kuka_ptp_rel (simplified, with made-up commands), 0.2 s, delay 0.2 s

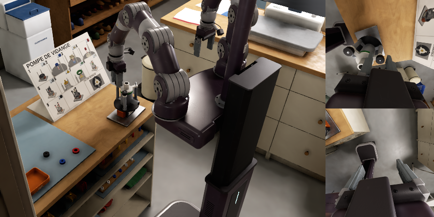R joints 28 -8 29 125 0 33 -29, 278 -307 310, 0 0 -100, 0 -100 0, 94. L joints -18 44 24 74 0 38 94, 504 46 177, 0 0 -100, 97 -24 0, 38. Torso joints 888. Base. Camera -576 998 1159, 50 -61 -62, -74 -67 6

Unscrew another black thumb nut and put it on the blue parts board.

L: PTP_REL {A1 -0.13, A2 0.21, A3 0.00, A4 -0.24, A5 -0.13, A6 0.20, A7 -23.88}
